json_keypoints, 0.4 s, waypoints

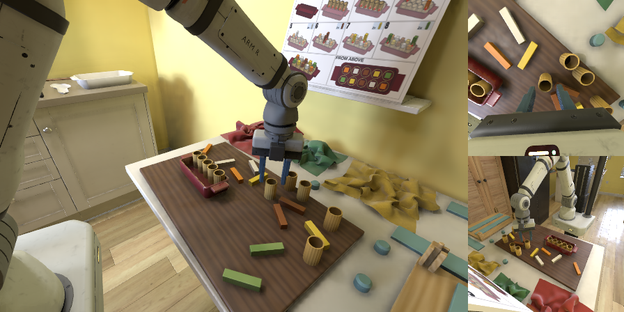R 594 21 81, 0 1 -100, 76 -64 -1, 43. Camera 285 -316 404, 43 75 -51, 87 -49 1
{"arm": {"points": [593.6, 19.5, 200.7, 569.5, 41.1, 80.9, 617.7, 0.5, 80.4]}}

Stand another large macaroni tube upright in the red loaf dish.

{"arm": {"points": [591.9, 20.1, 185.6, 568.6, 41.2, 65.6, 617.1, 1.0, 65.6]}}
